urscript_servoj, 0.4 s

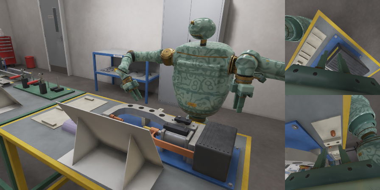R joints 61 85 -65 118 140 -75 -53, 372 -293 87, -4 62 -78, -100 -8 -1, 38. L joints 104 65 -80 118 145 -128 40, 422 300 205, 0 0 -100, 87 50 0, 30. Torso joints 284. Base. Camera 1274 388 545, -76 -54 -36, -59 81 2
servoj([1.0665, 1.4898, -1.1394, 2.0553, 2.4383, -1.3176, -0.9332]) # right
rq_move(167) # right
servoj([1.8228, 1.1338, -1.3888, 2.0673, 2.5251, -2.2295, 0.7025]) # left
rq_move(184) # left
set_torso([0.284])
set_base([0.000, 0.000, 0.0000])

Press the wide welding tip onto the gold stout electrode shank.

servoj([0.9481, 1.4712, -1.1968, 1.9538, 2.5183, -1.2136, -1.2007]) # right
servoj([1.8235, 1.1330, -1.3898, 2.0671, 2.5252, -2.2306, 0.7038]) # left
